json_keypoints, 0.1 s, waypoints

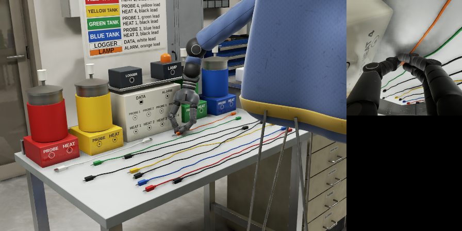R 771 -387 22, -1 36 -93, -93 -36 -12, 0, tips 0 -17 178, 15 -6 164, -15 7 174. Base. Camera -270 896 575, 62 -73 -28, -77 -64 -3
{"arm": {"points": [772.9, -430.0, 134.2, 780.6, -383.8, 23.3, 762.1, -390.9, 20.8], "thumb": [0.0, -17.3, 178.2], "index": [15.2, -5.5, 164.5], "middle": [-15.2, 6.8, 173.7]}, "base": [0.0, 0.0, 0.000]}

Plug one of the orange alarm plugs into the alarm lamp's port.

{"arm": {"points": [769.5, -429.4, 127.6, 780.8, -382.7, 16.7, 753.9, -393.2, 13.3], "thumb": [0.0, -26.3, 176.2], "index": [15.2, -7.0, 164.0], "middle": [-15.2, 16.8, 175.8]}, "base": [0.3, -0.1, 0.000]}
